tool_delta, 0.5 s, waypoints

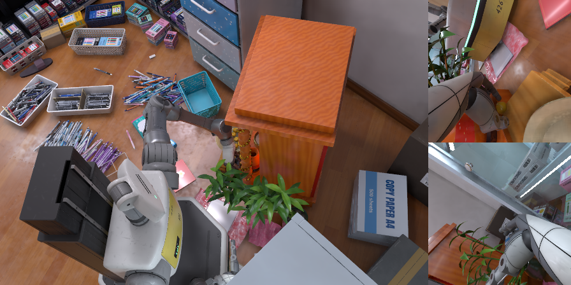R -32 1453 379, 27 -5 96, 96 9 -27, 104, tips 9 -10 133, 25 112 135, 7 113 135, -11 113 131. L -75 1796 884, 52 86 -3, 27 -13 96, 25, tips 14 -22 134, 16 -80 136, 7 -47 80, -11 -44 71. Camera 1795, -10 87 49, 99 11 0

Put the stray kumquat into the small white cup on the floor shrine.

R500500500i500500500 L500500500500500500490t501493500i500507500m500500501r500500500
